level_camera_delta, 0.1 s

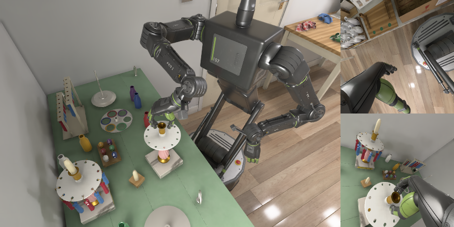R -38 603 507, -1 100 1, -98 -1 19, 38, tips 14 20 124, 23 74 125, 6 73 125, -10 41 61, -22 40 55. L 439 932 616, 60 62 50, 31 -76 58, 96, tips 15 12 123, 21 -106 124, 4 -106 125, -13 -107 122, -28 -104 102. Base. Camera 1630, -1 73 69, 100 1 0

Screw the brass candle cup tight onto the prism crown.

R499501500500481500499t500500500i500499500m500500500r500500502l500500502 L500500500500500500500 B500500500
